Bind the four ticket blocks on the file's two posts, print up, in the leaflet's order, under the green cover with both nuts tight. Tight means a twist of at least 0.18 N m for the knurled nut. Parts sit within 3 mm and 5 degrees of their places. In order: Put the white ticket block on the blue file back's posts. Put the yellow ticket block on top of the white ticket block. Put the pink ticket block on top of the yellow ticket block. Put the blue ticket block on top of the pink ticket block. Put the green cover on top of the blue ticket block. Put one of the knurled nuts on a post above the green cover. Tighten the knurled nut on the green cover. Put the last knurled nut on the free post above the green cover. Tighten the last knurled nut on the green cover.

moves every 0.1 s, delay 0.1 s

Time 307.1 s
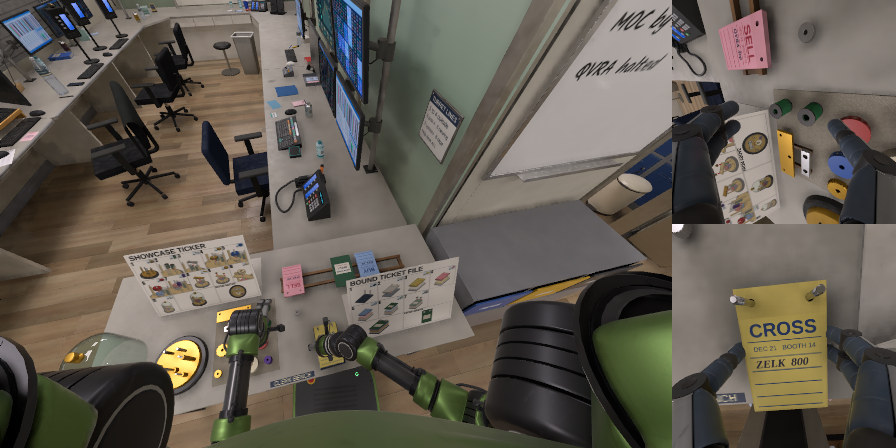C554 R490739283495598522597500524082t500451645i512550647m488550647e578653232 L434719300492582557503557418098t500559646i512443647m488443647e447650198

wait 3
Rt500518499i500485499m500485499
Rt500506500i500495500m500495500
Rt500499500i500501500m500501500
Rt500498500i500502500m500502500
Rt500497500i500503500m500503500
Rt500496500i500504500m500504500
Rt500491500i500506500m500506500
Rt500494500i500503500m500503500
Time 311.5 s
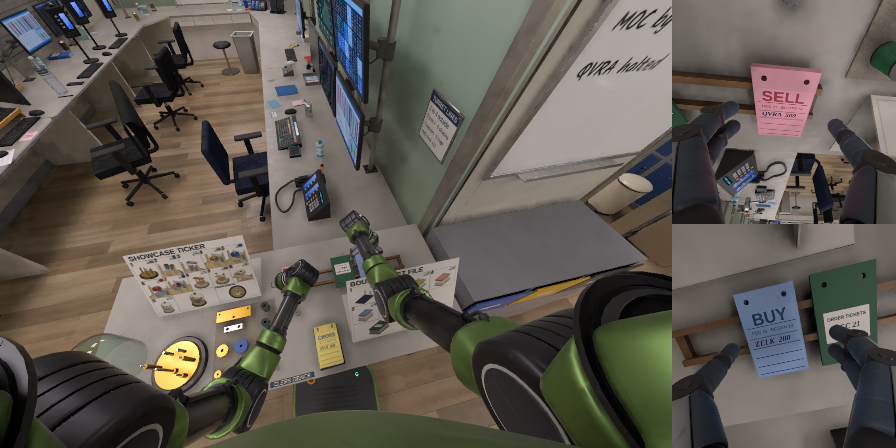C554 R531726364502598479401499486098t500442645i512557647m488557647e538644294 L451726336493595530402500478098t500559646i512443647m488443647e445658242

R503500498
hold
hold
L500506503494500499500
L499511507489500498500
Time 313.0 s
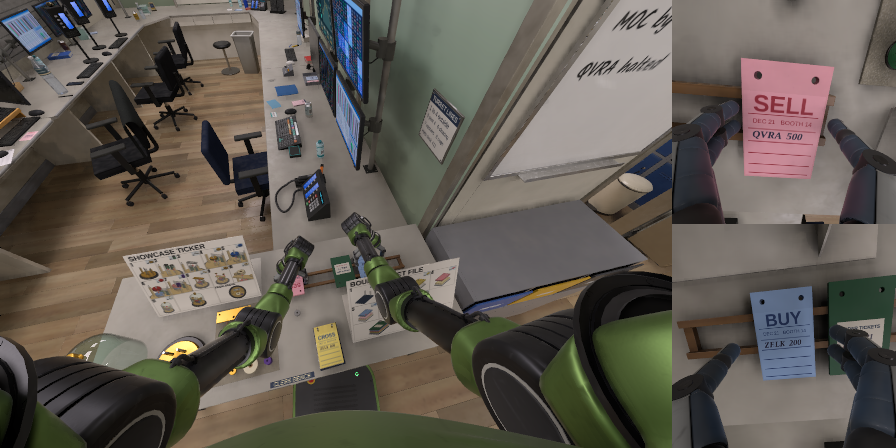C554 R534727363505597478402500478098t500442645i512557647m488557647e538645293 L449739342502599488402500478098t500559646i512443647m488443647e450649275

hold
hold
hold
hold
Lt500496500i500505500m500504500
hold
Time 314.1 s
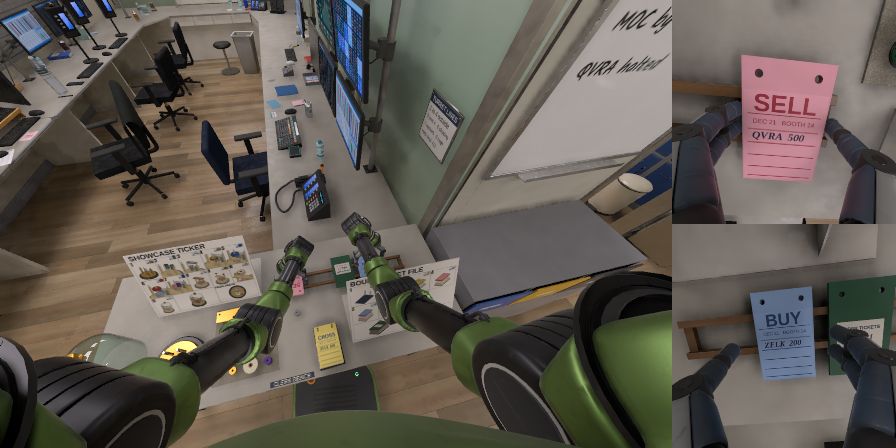C554 R534727363505597478402500479098t500442645i512557647m488557647e538645293 L449740343503599487402500478087t500553646i512449647m488449647e450649276

Lt500496500i500503500m500503500
Lt500486500i500510500m500510500
Lt500477499i500517500m500516500
L500495498500499500500t500476498i500519499m500518499
L501489498t500475498i500521499m500520499
L503484492503492499500
L506483483509480498500
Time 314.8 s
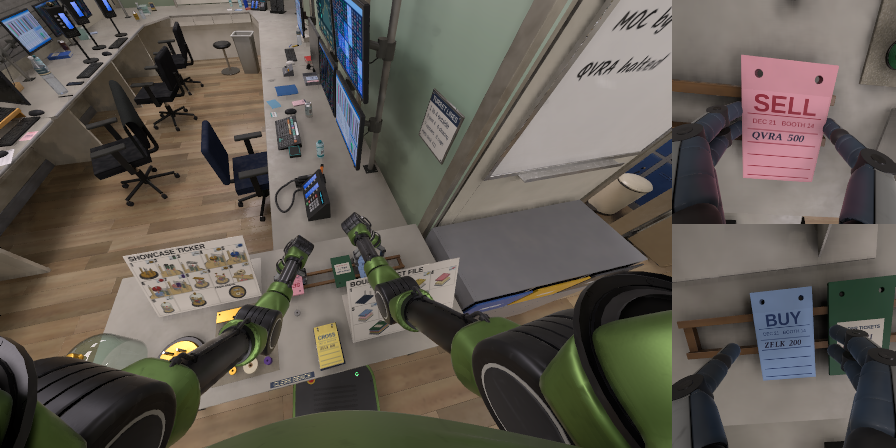C554 R534727363505597478402500479098t500442645i512557647m488557647e538645293 L449739342503599487403500477082t500550645i512451646m488450647e450649275

L509485473514468495500
L512487465517460493500
L513488461517457490500
L514489460516455488500
L514489459514454486500
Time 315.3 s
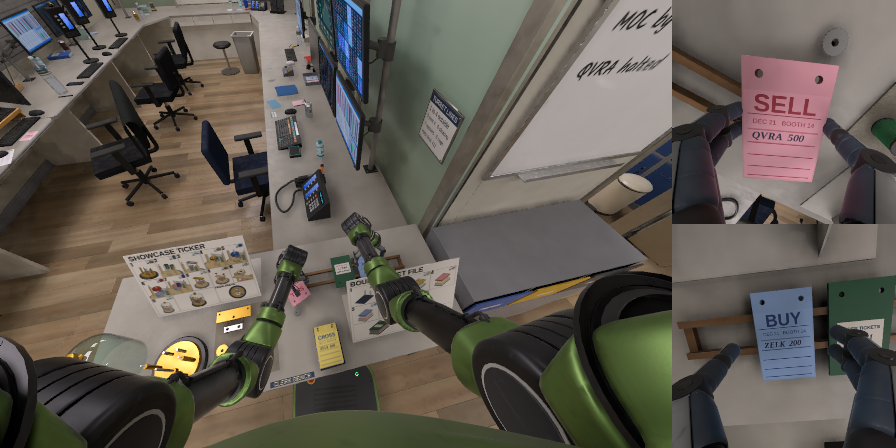C554 R534727363505597478402500479098t500442645i512557647m488557647e538645293 L454733332512599511424516437082t500550645i512451646m488451647e446656256

L514487459510453484500
L515485458507453483500
L515483458503453483500
L516482458499453484500
L516482458496453484500
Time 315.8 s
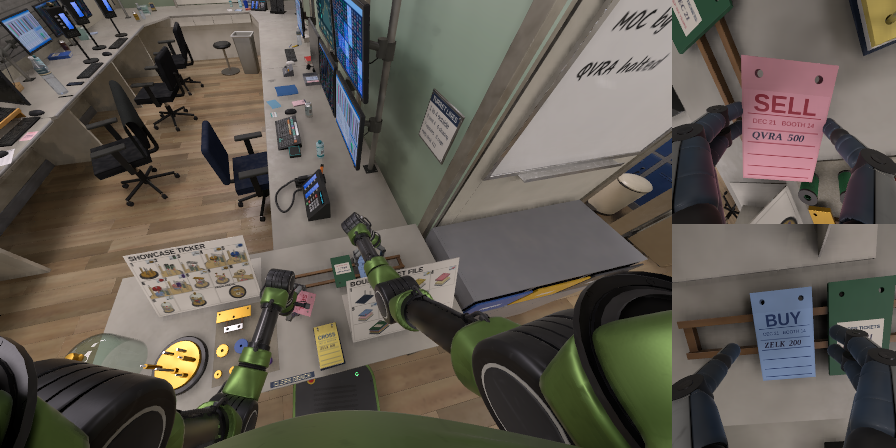C554 R534727364505597478402500479098t500442645i512557647m488557647e538645293 L460727316517593534485536408082t500550645i512451646m488451647e442658230

L517482459494453484500
L517484459493452485500
L519486460492452487500
L520490461491452488500
L522494462491452489500
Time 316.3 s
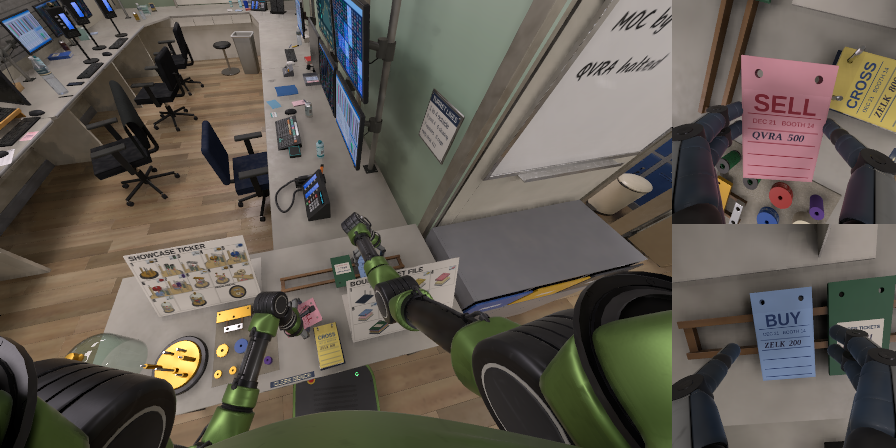C554 R534727364505597478402500479098t500442645i512557647m488557647e538645294 L467721300511593536553525419082t500550645i512451646m488451647e439654211

L523498463490451491500
L525502464490451492500
L525504465490451493500
L524506466491452493500
L522507468491454494500
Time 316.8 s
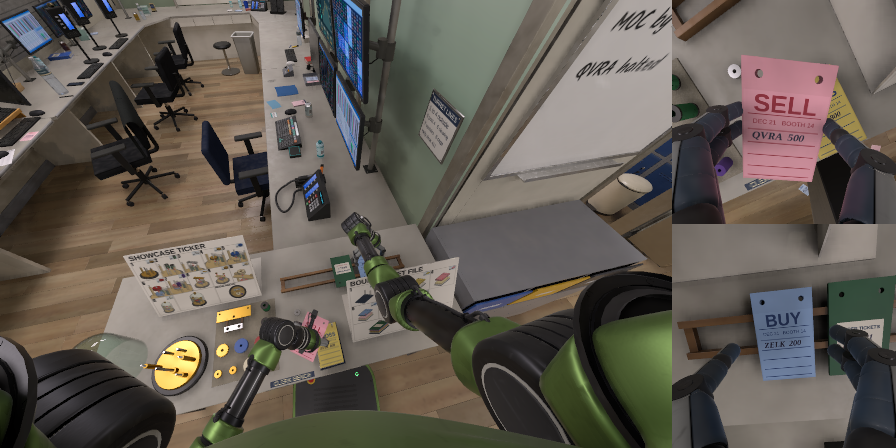C554 R534727364505597478402500479098t500442645i512557647m488557647e538645294 L477721285500596526595508471082t500550645i512451646m488451647e427649199

L520507471491459494500
L518506476492465494500
L514505482494474495500
hold
L504501495499494498500
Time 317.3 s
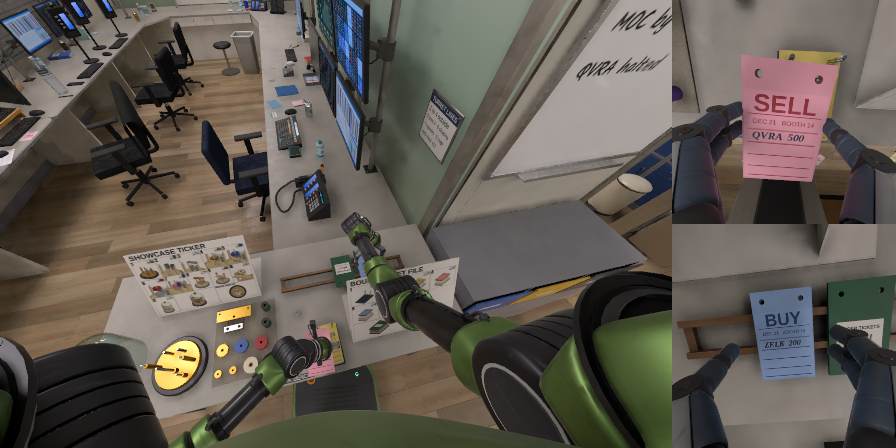C554 R534727364505597478402500479098t500442645i512557647m488557647e538645294 L484724275496599514598501522082t500550645i512451646m488451647e411646203

hold
hold
hold
hold
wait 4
L505499504499499500500
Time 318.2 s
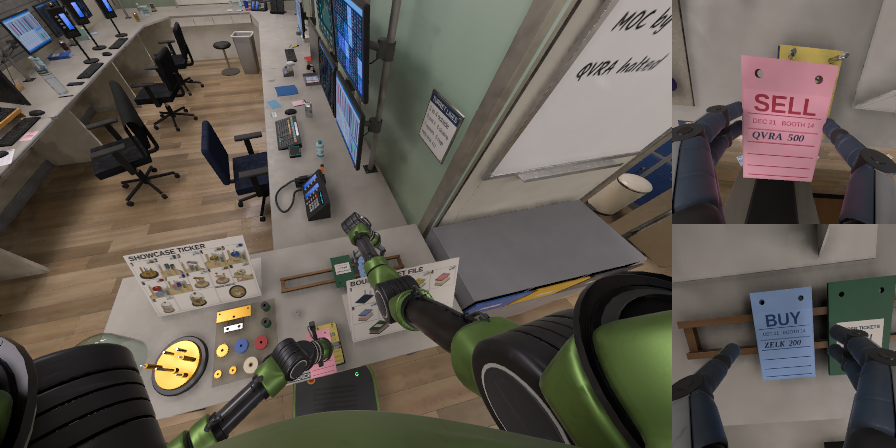C554 R534727364505597478402500479098t500442645i512557647m488557647e538645294 L485724274497599513597500524082t500550645i512451646m488451647e410646204

L510499510
L515499517499498500500
L516500520
L514501518500498501500
L511502513500498501500
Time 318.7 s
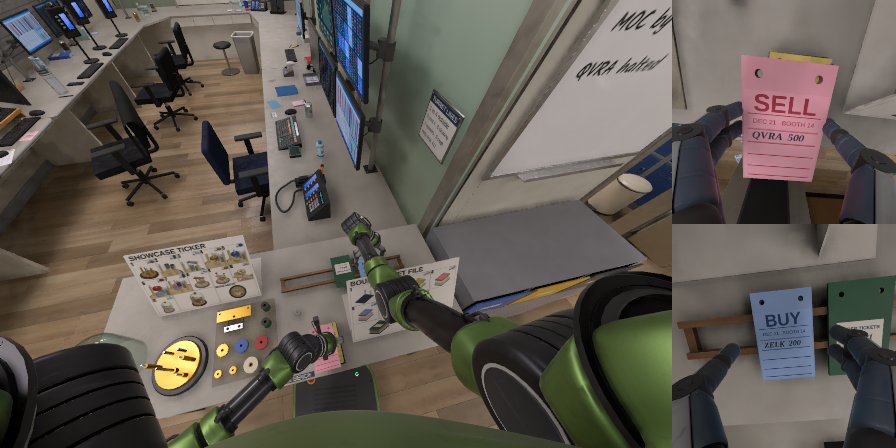C554 R534727364505597478402500479098t500442645i512557647m488557647e538645294 L488724278497599512597500526082t500550645i512451646m488451647e415649207

L507502507
hold
hold
hold
L500500499
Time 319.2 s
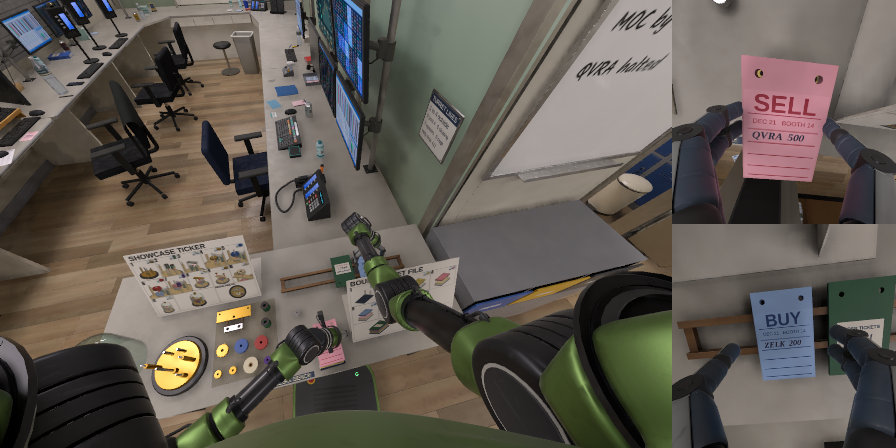C554 R534727364505597478402500479098t500442645i512557647m488557647e538645294 L491725283496599512596501527082t500550645i512451646m488451647e418651210

L500501499
L500504499
L501506499
hold
hold
hold
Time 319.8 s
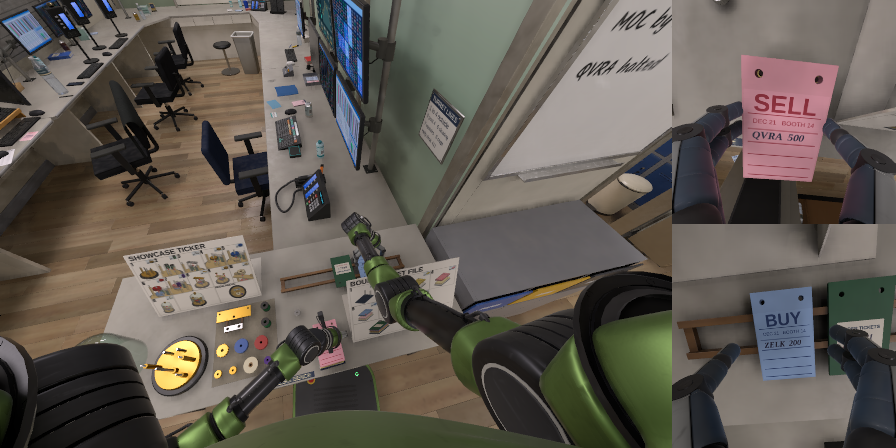C554 R534727364505597478402500479098t500442645i512557647m488557647e538645294 L491727283496599512596501527082t500550645i512451646m488451647e418651211

hold
L500501499
L500504499
L500507498
L500510498
L501515499
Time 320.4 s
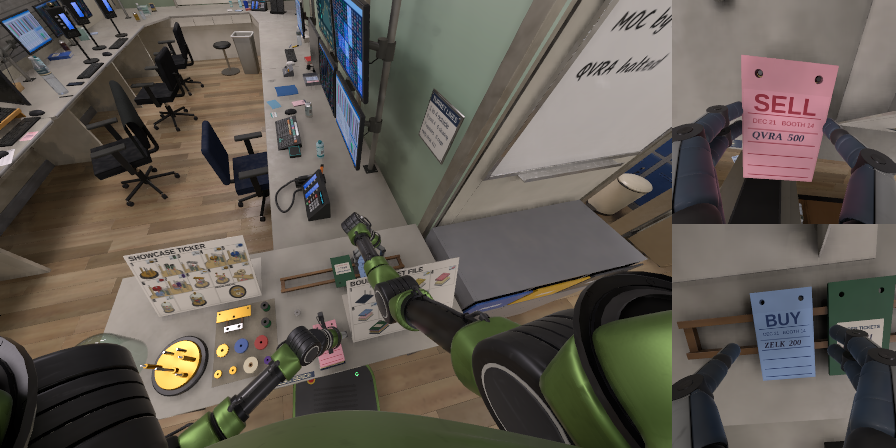C554 R534727364505597478402500479098t500442645i512557647m488557647e538645294 L491728283496599512596501527082t500550645i512451646m488451647e418651211

L501519499
L501518499
L500514499
L500509498
L500506499
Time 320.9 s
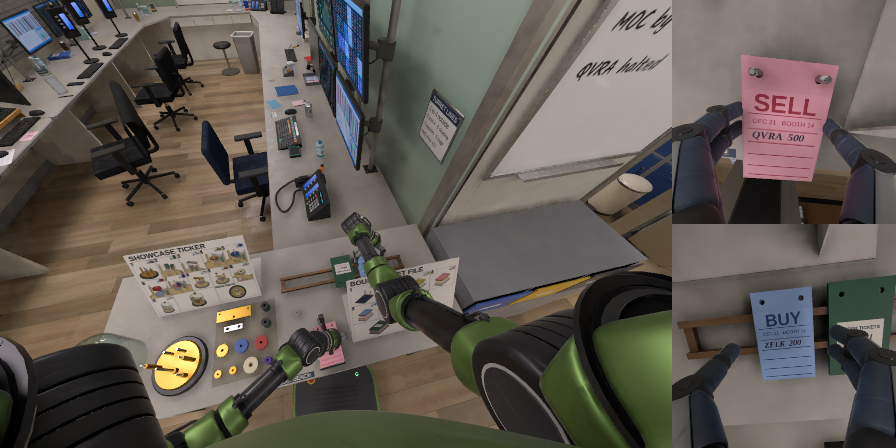C554 R534727364505597478402500479098t500442645i512557647m488557647e538645294 L491735283496599512596501527082t500550645i512451646m488451647e419652212

hold
L500502499
hold
hold
R501510498 Lt500482499i500516500m500515500
R501522497 Lt500494500i500505500m500505500
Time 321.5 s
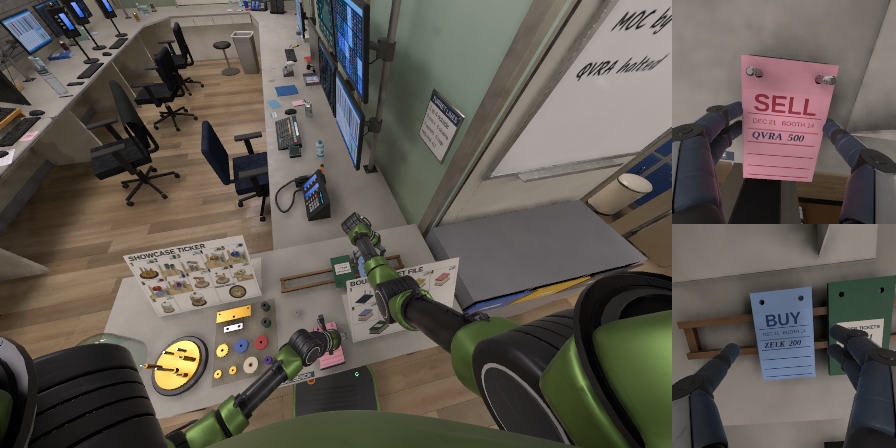C554 R534727364505597478402500479098t500442645i512557647m488557647e538645294 L491736283496599512596500527082t500550645i512451646m488451647e420652213

R501532496499499500500 Lt500501500i500499500m500499500
R501534496 L500498499t500502500i500498500m500498500
R501528497 L500491499t500503500i500497500m500497500
R501519497500500500500 L500482499500501500500t500504500i500496500m500496500
R500510498 L496476500502504500500t500506500i500494500m500494500
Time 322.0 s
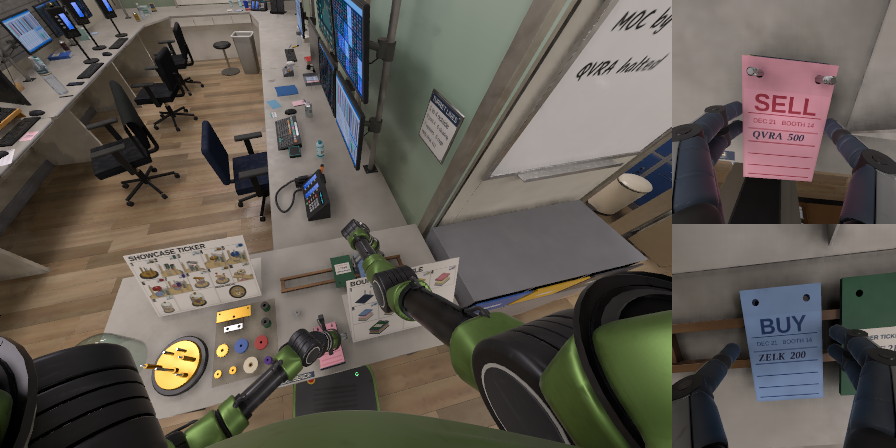C554 R535738363505597477403500478098t500442645i512557647m488557647e536640300 L491736283496599512596500527087t500553645i512448646m488448647e419652212

L489476501505509501500m500496500
L477477504511517503500t500503500i500497500
L466478507516526506500
L458478509520532509500
L454478510521535512500
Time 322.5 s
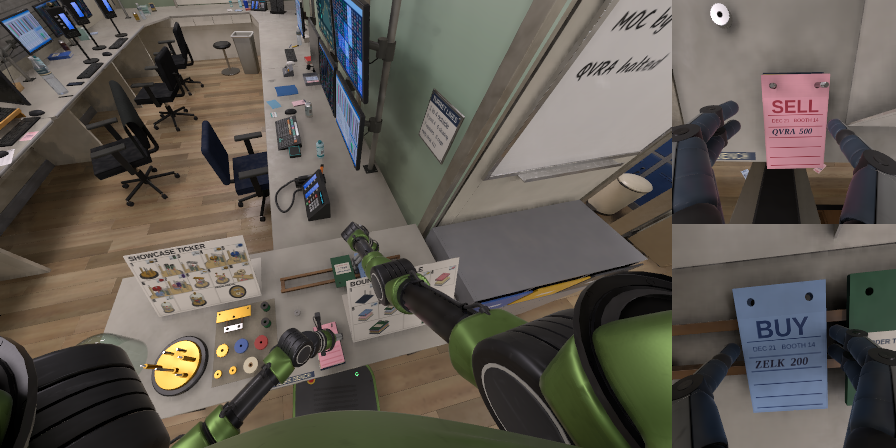C554 R534741362505597477402500478098t500442645i512557647m488557647e535638303 L485726284496597522599501512098t500558645i512443646m488443647e417649205

L451478511521538516500
L448477512520540520500
R501499499 L445476512518541525500
L443476513515541529500
L441476513512540532500
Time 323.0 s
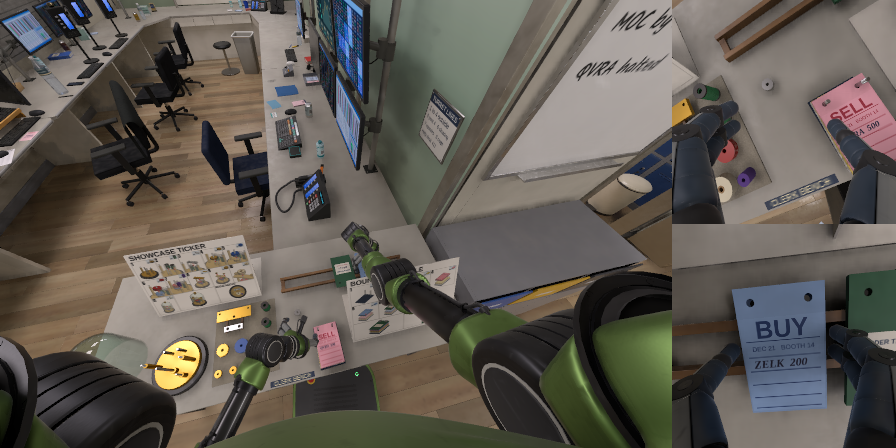C554 R535741363505597477402500478098t500442645i512557647m488557647e536638303 L466718289495587549592523468098t500558645i512443646m488443647e430643187

L440476513510538535500
L441476512507535536500
L445477512505531535500
L455481510502524529500
L466486507501517522500
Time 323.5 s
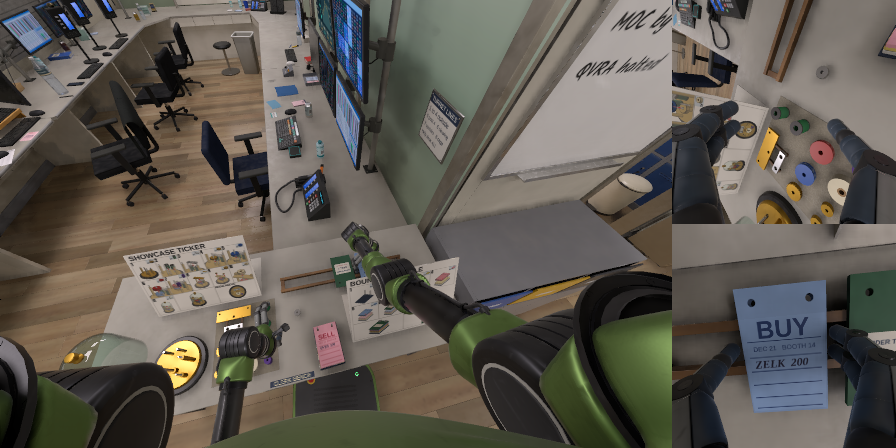C554 R534741363505597477402500478098t500442645i512557647m488557647e535638303 L440707295490574567538565434098t500558645i512443646m488443647e449642184

L480492504500510514500
L490496502
hold
hold
hold
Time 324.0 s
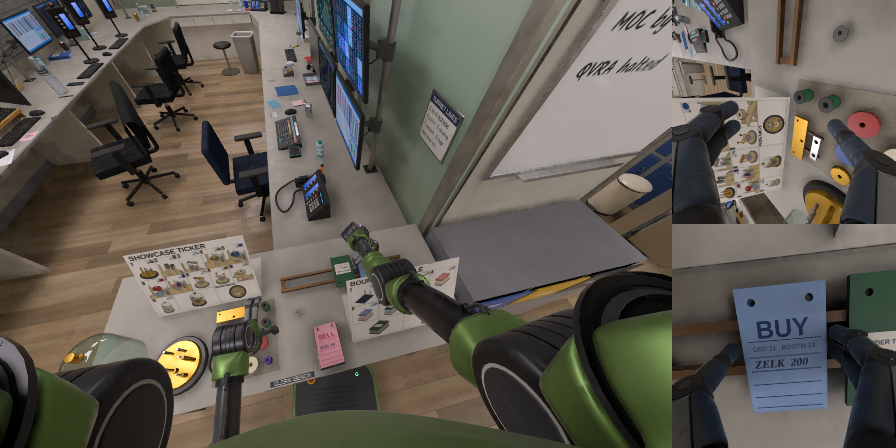C554 R534741363505597477402500478098t500442645i512557647m488557647e535638303 L431704297487571569514570430098t500558645i512443646m488443647e452643186

hold
hold
hold
R501498498
hold
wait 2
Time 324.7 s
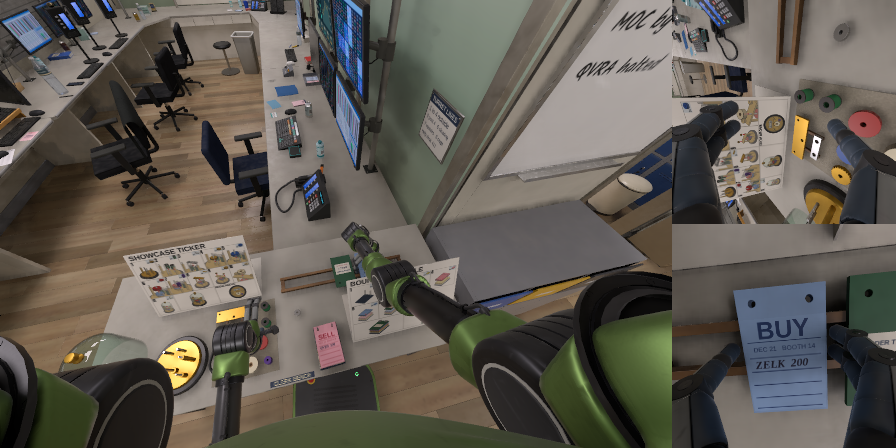C554 R535740362505597477402500478098t500442645i512557647m488557647e536639302 L431704297486571569514570430098t500558645i512443646m488443647e452643186

hold
Rt500507501i500495500m500495500
hold
Ri500495500m500495500
Rt500505500i500495500m500495500
Rt500504500i500495500m500495500
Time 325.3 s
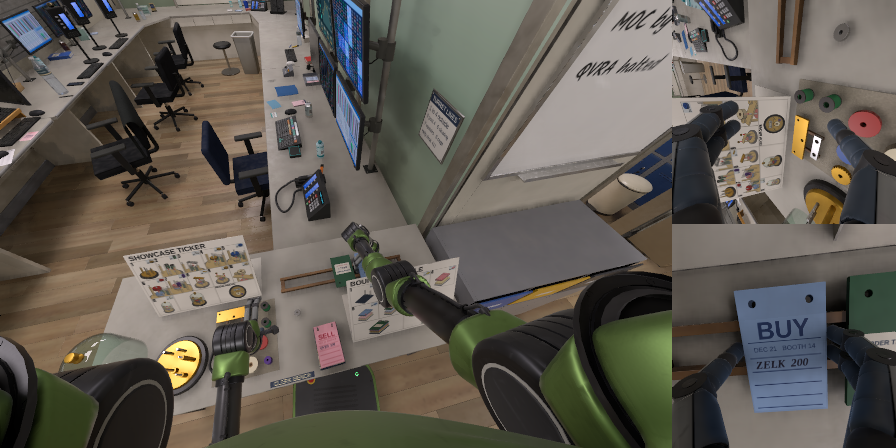C554 R535740362505597477402500478086t500449646i512552646m488552646e536639302 L431704297486571569514570430098t500558645i512443646m488443647e452643186

Rt500499500i500499500m500499500
R500495499t500507500i500494501m500494501
R499487500500501500500t500517499i500487500m500487500
R491479501502506501500t500525498i500482500m500482500
R478472503504514503500i500482499m500482499
R463469504508524505500t500524498i500480499m500480499
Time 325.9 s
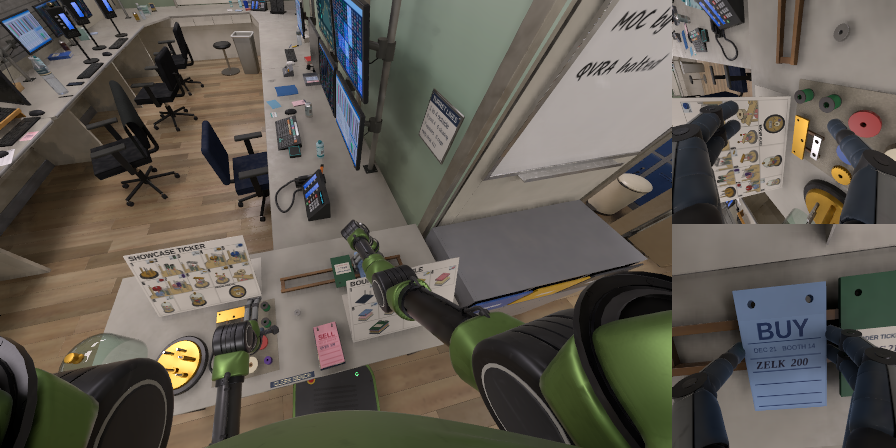C554 R533736363504597478402500481082t500451645i512550647m488550647e536641299 L431703297486571569514570430098t500558645i512443646m488443647e452643186

R449469503511532508500
R440471499513538510500
R435474494515540513500
R434477487515541515500
R434480480514541516500
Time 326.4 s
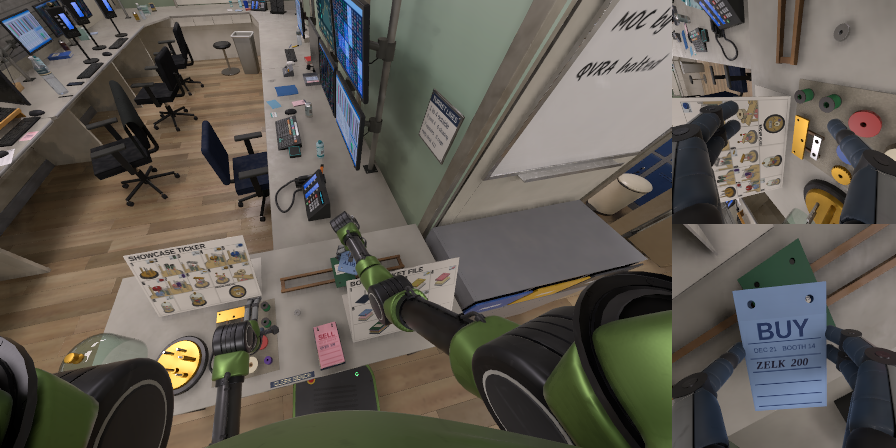C554 R514726364488599495403489522082t500451645i512550647m488550647e534644293 L431704297486571569514570430098t500558645i512443646m488443647e452643186

R436482473512542517500
R438484466509542518500
R443486458505543518500
R449488450501544518500
R459490442497545517500
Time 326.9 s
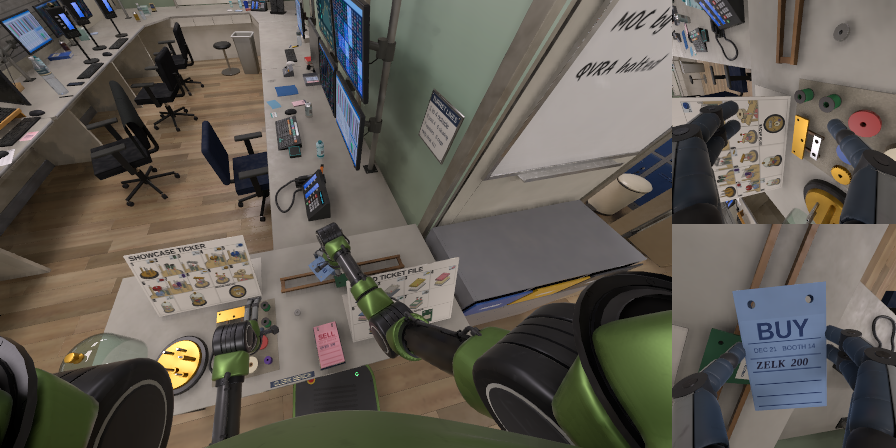C554 R487719354471593524436462567082t500451645i512550647m488550647e535652278 L431703297486571569514570430098t500558645i512443646m488443647e452643187

R469492435494545516500
R480495430491545515500
R490497427490544514500
R499500426488544513500
R506502426488544513500
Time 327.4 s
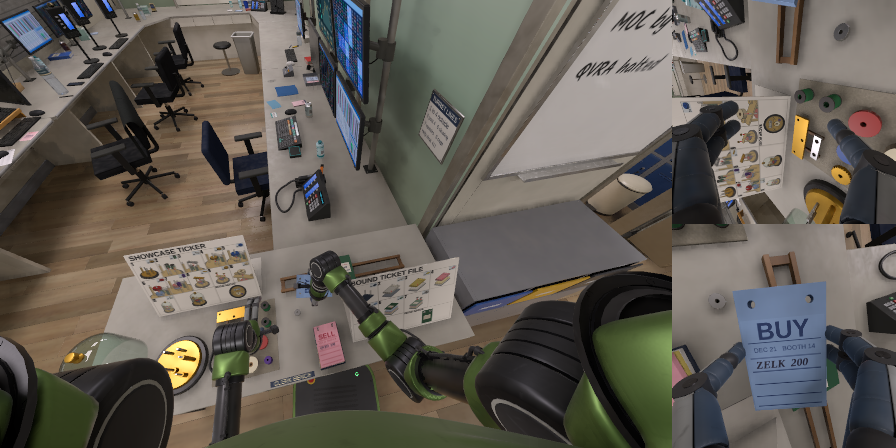C554 R475716329472589537497461592082t500451645i512550647m488550647e545657258 L431704297486571569514570430098t500558645i512443646m488443647e452643187

R513504427487545512500
R520506429487545511500
R527507432486545510500
R533509436485545510500
R538511442485544508500
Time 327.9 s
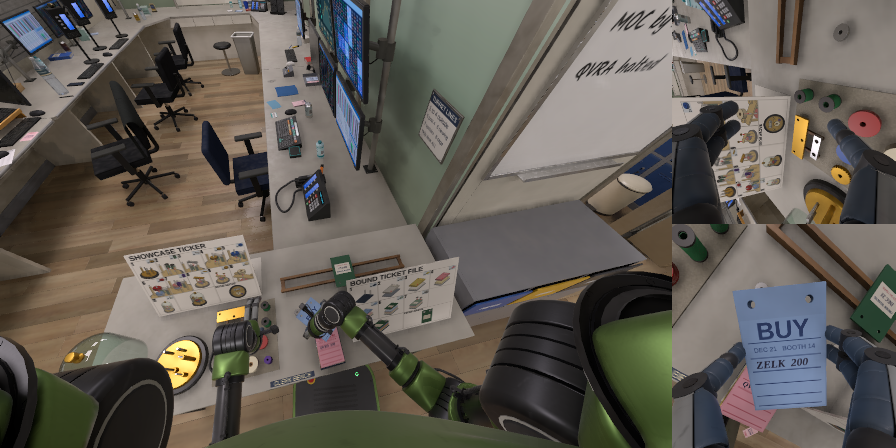C554 R481718297483592535563483575082t500451645i512550647m488550647e565657237 L431703298486571569514570430098t500558645i512443646m488443647e452643187

R543514449485544507500
R542514460487538505500
R536513473490531503500
R525509484493520501500
hold
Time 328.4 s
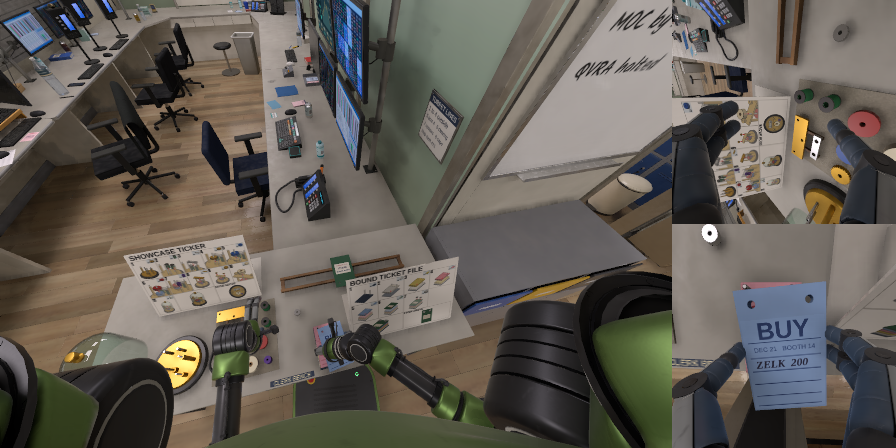C554 R497723280493597524595499532082t500451645i512550647m488550647e586649225 L431703298486571569514570430098t500558645i512443646m488443647e451643187

R505502497499504500500
hold
hold
hold
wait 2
R500500500
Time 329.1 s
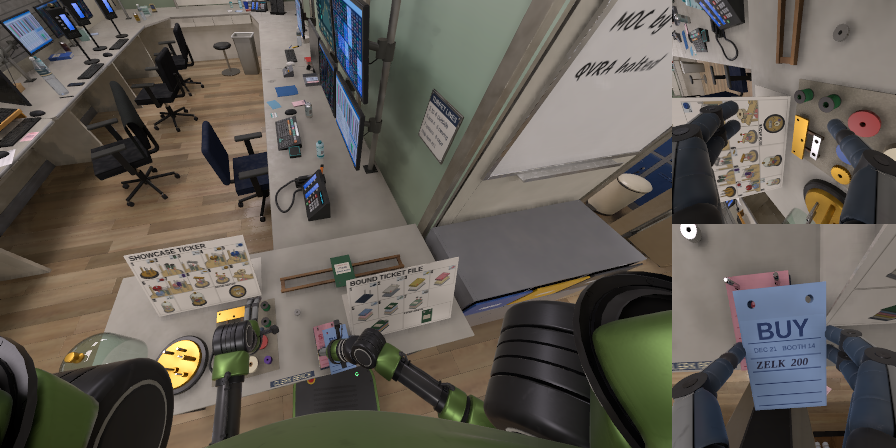C554 R500724278494597523597500526082t500451645i512550647m488550647e589647223 L431703298486571569514570430098t500558645i512443646m488443647e452643187

R500500501
hold
hold
R500500500
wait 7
R493500504499500500500
R486500508498500499500
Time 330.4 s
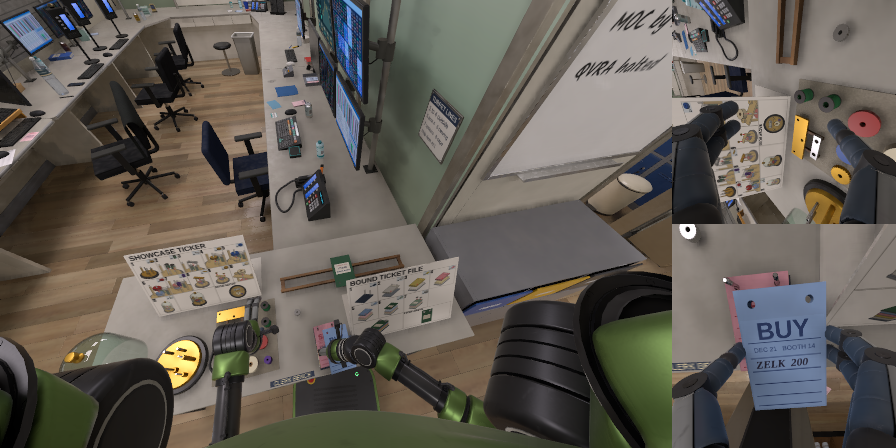C554 R500724278494597523597500526082t500451645i512550647m488550647e589647223 L431703298486571569514570430098t500558645i512443646m488443647e452643187

R479500512497500499500
R476499513
R478500512498501499500
R483502509498501499500
R490502505
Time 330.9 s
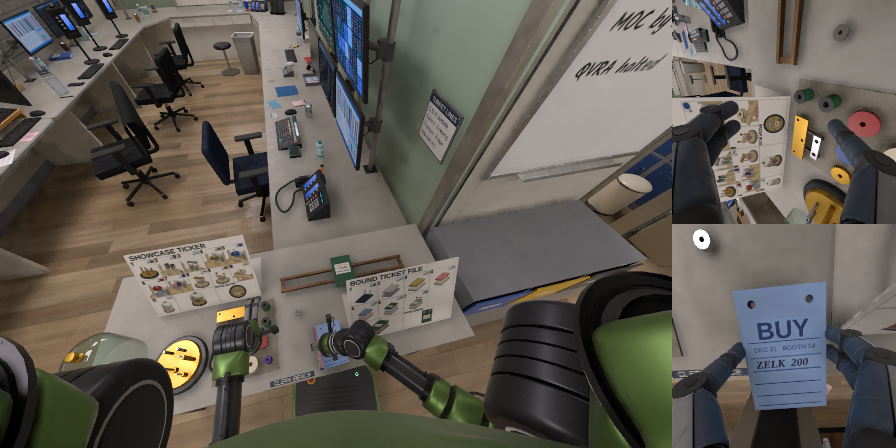C554 R493724282495598520597500526082t500451645i512550647m488550647e582651228 L431703298486571569514570430098t500558645i512443646m488443647e452643187

R496501502499500500500
hold
hold
hold
R500501500
R500502500
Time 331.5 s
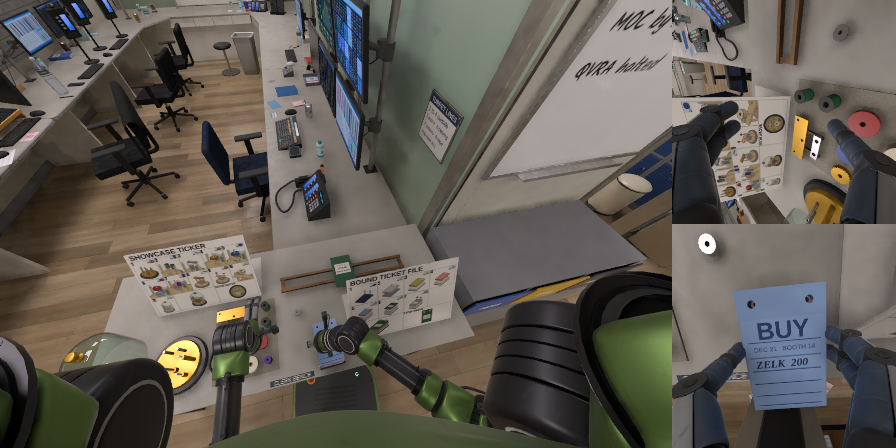C554 R490725284496598519597499526082t500451645i512550647m488550647e579652230 L431703298486571569514570430098t500558645i512443646m488443647e452643187

R500504500
R500506500
hold
hold
hold
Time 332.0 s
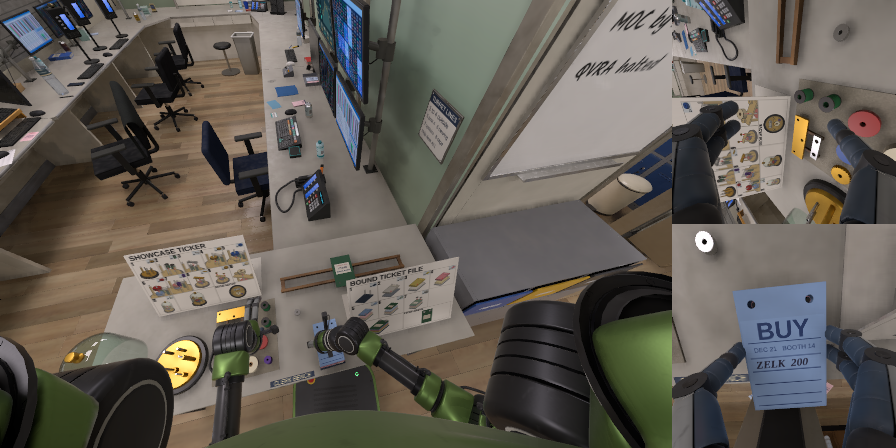C554 R490727284496598519597499526082t500451645i512550647m488550647e579652230 L431703298486571569514570430098t500558645i512443646m488443647e452643187

hold
R500502499
R500504499
R500507499
R500509500
R500512500
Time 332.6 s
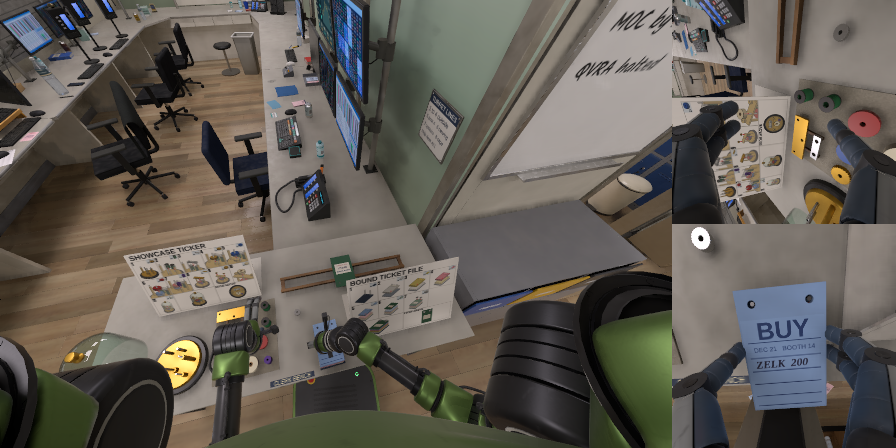C554 R490729283496598519597499526082t500451645i512550647m488550647e579653230 L431703298486571569514570430098t500558645i512443646m488443647e452643187

R500513500
R500510499
R500508499
R500505499
R500503500
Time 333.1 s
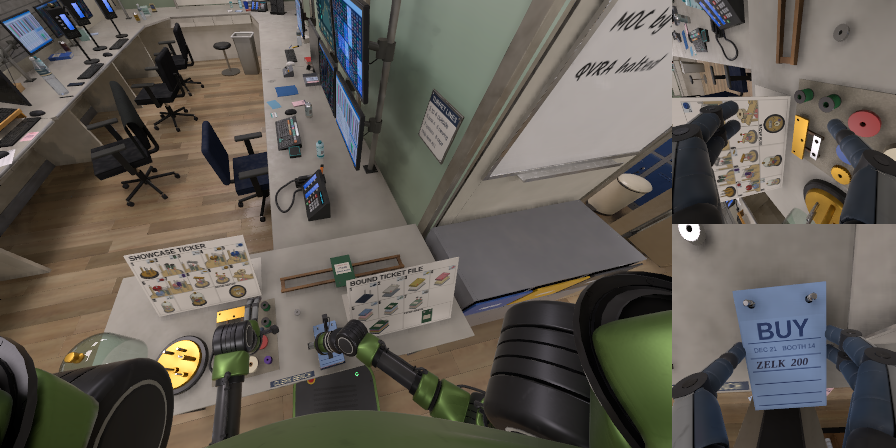C554 R490733283496598519597499526082t500451645i512550647m488550647e578653231 L431703298486571569514570430098t500558645i512443646m488443647e452643187

R500502500
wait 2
Rt500518499i500485500m500485500
Rt500506500i500495500m500495500
Rt500499500i500501500m500501500
Rt500498500i500502500m500502500
Rt500497500i500503500m500503500
Rt500496500i500504500m500504500
Rt500490500i500508500m500508500
Rt500492500i500506500m500506500
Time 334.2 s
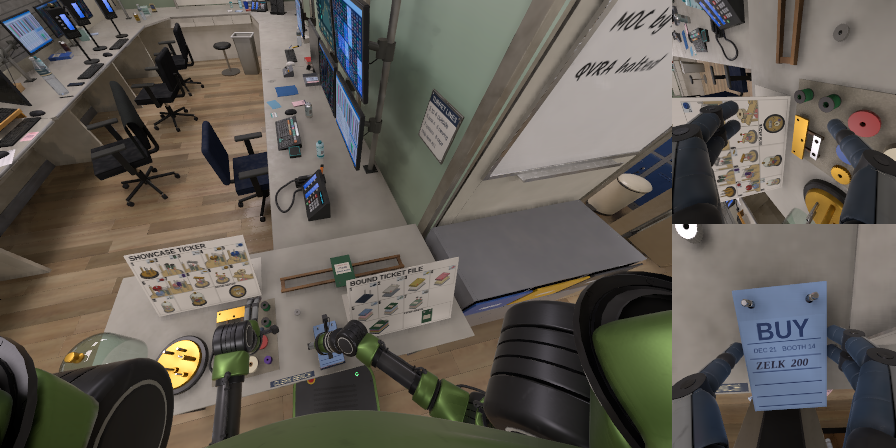C554 R490734283496598519597499526089t500447645i512553647m488553647e578653231 L431703298486571569514570430098t500558645i512443646m488443647e452643187

hold
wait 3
R500498500
R500490500
R500481501501499500500
R496475504502495499500
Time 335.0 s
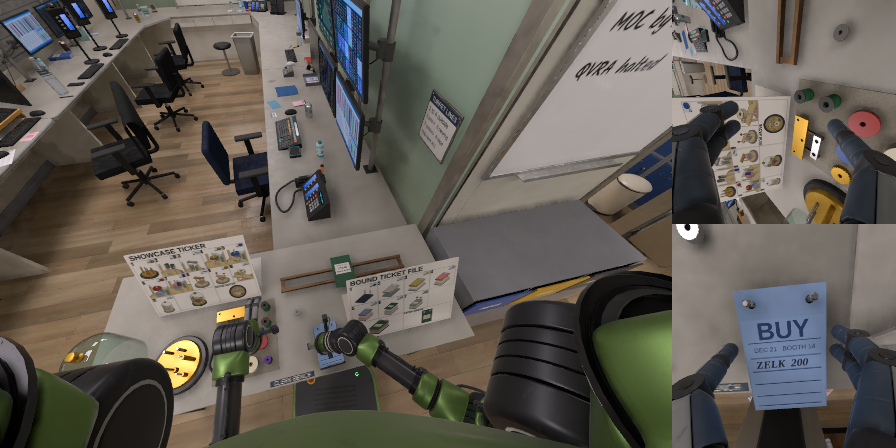C554 R490734283496598519597499526102t500439645i512559647m488559647e578653231 L431703298486571569514570430098t500558645i512443646m488443647e452643187

R491474510505488498500
R482477523509474495500
R476481536514461492500
R473486549515452490500
R475492556515447488500
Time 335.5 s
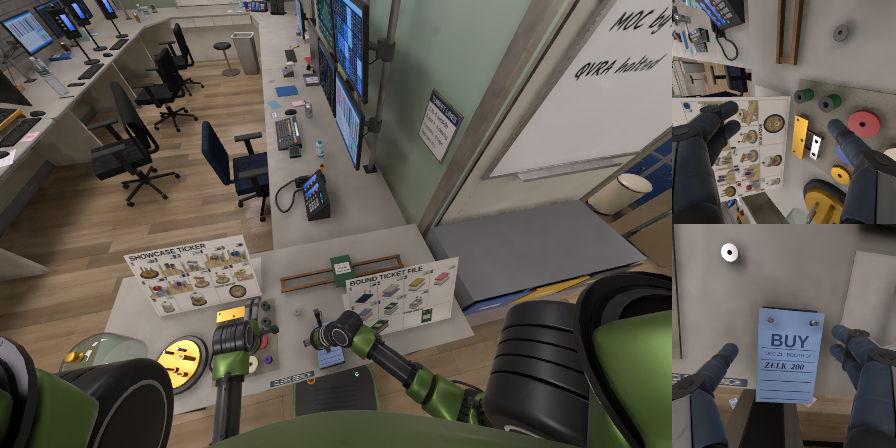C554 R487724288495597525591494542102t500439645i512559647m488559647e573655234 L431703298486571569514570430098t500558645i512443646m488443647e451643187

R480497560513446486500
R485501562512445484500
R489504563509445483500
R492506563507444482500
R495507563505444481500
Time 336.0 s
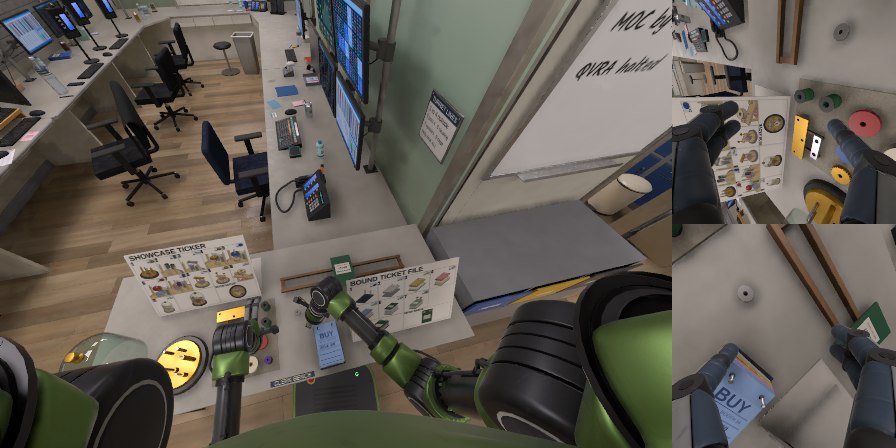C554 R477722314487592538528467590102t500439645i512559647m488559647e552658249 L431703298486571569514570430098t500558645i512443646m488443647e452643187

R498508563502444481500
R504508561499445480500
R510507558496445480500
R519505552492446481500
R528503545488446482500
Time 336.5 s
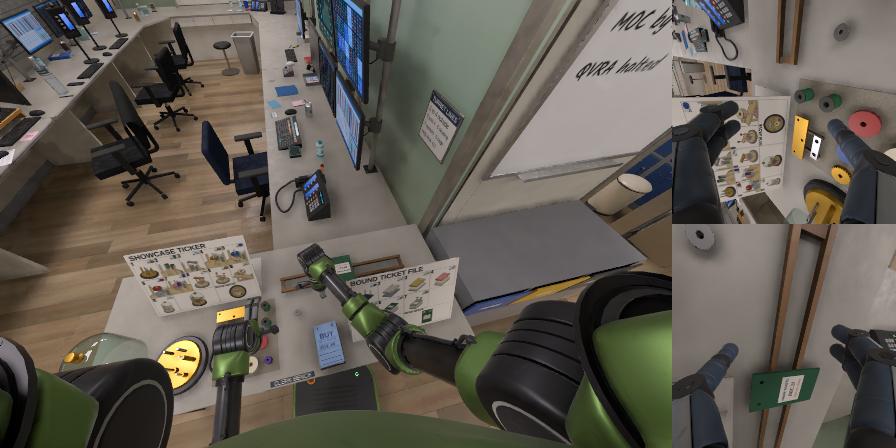C554 R477726337484594530455466582102t500439645i512559647m488559647e532652273 L431704297486571569514570430098t500558645i512443646m488443647e452643187

R539501537485446484500
R547501529484446486500
R553501521484447489500
R554503515484449491500
R547503509488458494500
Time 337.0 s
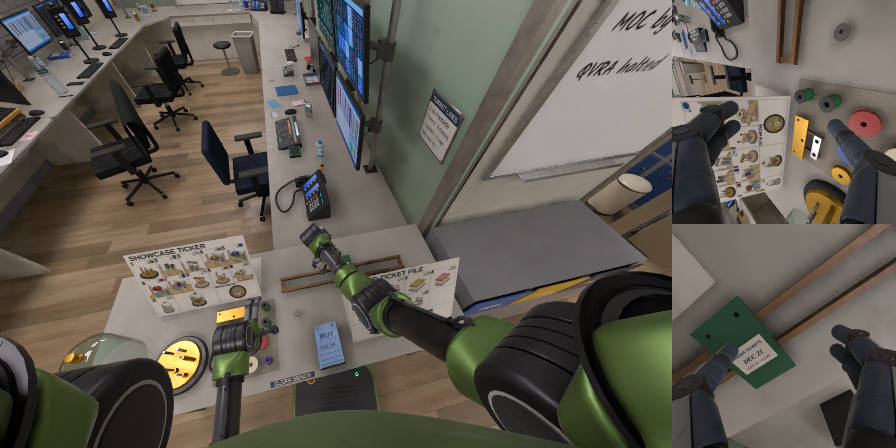C554 R492727354494600499402494521102t500439645i512559647m488559647e524643290 L431704297486571569514570430098t500558645i512443646m488443647e452643186

R536503505492468496500
R522503502496481498500
hold
hold
hold
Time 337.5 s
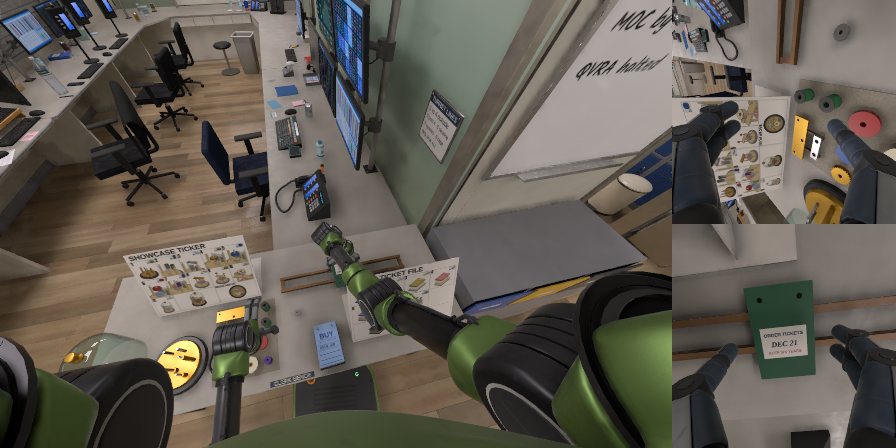C554 R506728357503599486402500479102t500439645i512559647m488559647e527644291 L431703297486571569514570430098t500558645i512443646m488443647e452643187

hold
R500509499
R501520498501499501500
R501529498
R502531498
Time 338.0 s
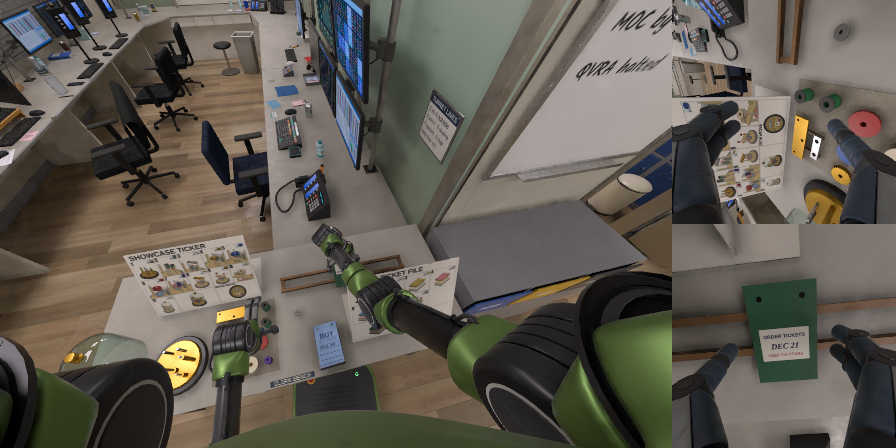C554 R506732357503599486402500478102t500439645i512559647m488559647e527643292 L431704297486571569514570430098t500558645i512443646m488443647e452643187

R501526499501499500500
R501518499
R500510499
hold
hold
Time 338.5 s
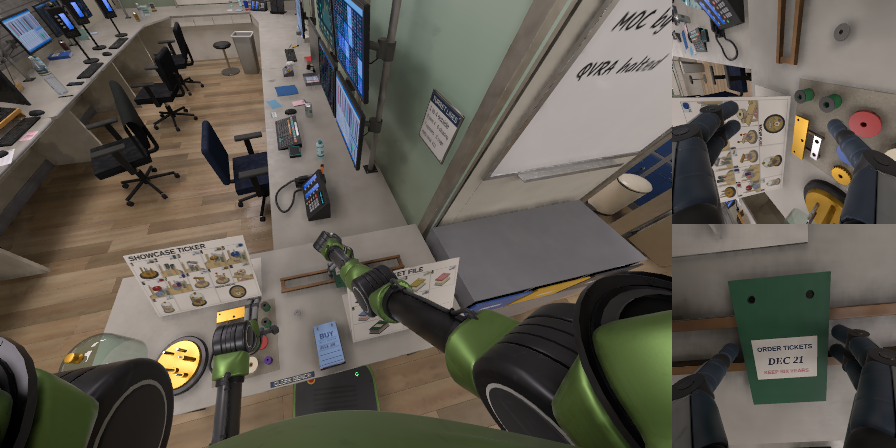C554 R506741357503599487403500477102t500439645i512559647m488559647e524639297 L431704297486571569514570430098t500558645i512443646m488443647e452643186

hold
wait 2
R501499499
R501499498
hold
hold
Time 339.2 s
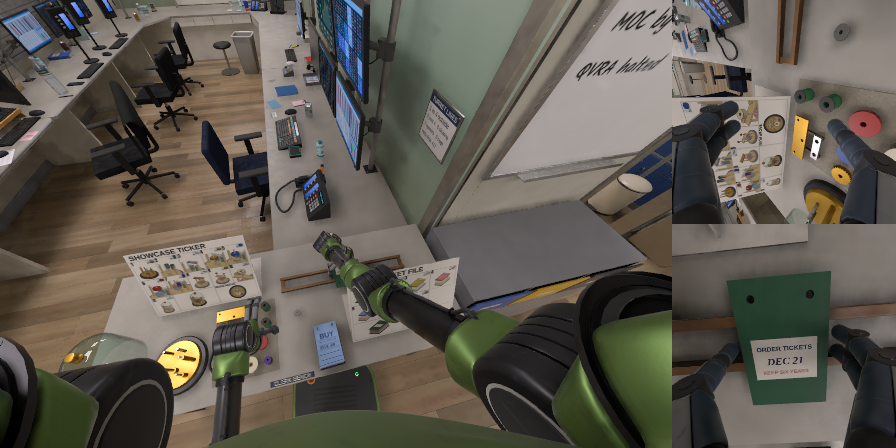C554 R506741357503599487403500477102t500439645i512559647m488559647e524638297 L431704297486571569514570430098t500558645i512443646m488443647e452643186

hold
Rt500505500i500496500m500496500
Ri500495500m500495500
Rt500505500i500495500
Rt500505500i500495500m500495500
Rt500506500i500495500m500495500
